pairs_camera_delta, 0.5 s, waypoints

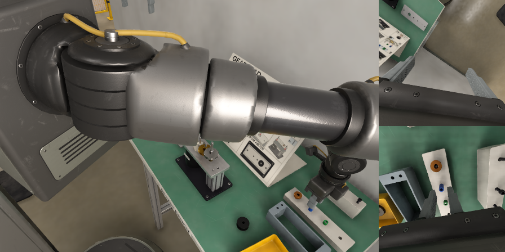R 364 218 743, 0 73 68, 84 -36 40, 24. L -177 -412 883, 0 73 68, -83 -37 41, 110. Base. Camera 1554, 0 -73 -68

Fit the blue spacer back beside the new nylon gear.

R: position x=-1 y=+24 z=+21 rotation rx=+0.1 ry=+0.1 rz=+0.0 | L: position x=+0 y=+0 z=+0 | base forward=+0 left=+0 turn_left=+0.0
